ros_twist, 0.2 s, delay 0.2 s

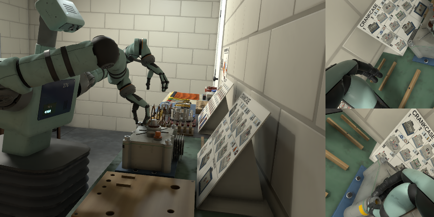R 367 174 977, 0 0 -100, 100 -8 0, 12, tips 13 26 104, 18 49 105, 3 52 105. L 365 362 1093, 1 0 -100, -98 19 -1, 66, tips 13 0 105, 20 -79 106, 5 -78 105. Camera 741 -872 1241, -26 95 -18, 96 28 6

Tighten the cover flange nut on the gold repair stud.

right_twist: {linear: {x: -0.002, y: -0.001, z: 0.000}, angular: {x: -0.01, y: 0.00, z: 1.58}}
right_gripper: {position: 0.022}
right_thumb: {thumb_x: 0.000, thumb_y: -0.019, thumb_z: 0.000}
right_index: {index_x: -0.002, index_y: 0.030, index_z: 0.001}
right_middle: {middle_x: 0.000, middle_y: 0.018, middle_z: 0.000}
left_twist: {linear: {x: 0.000, y: 0.000, z: 0.000}, angular: {x: 0.00, y: 0.00, z: 0.00}}
left_gripper: {position: 0.066}
left_thumb: {thumb_x: 0.000, thumb_y: 0.000, thumb_z: 0.000}
left_index: {index_x: 0.000, index_y: 0.000, index_z: 0.000}
left_middle: {middle_x: 0.000, middle_y: 0.000, middle_z: 0.000}
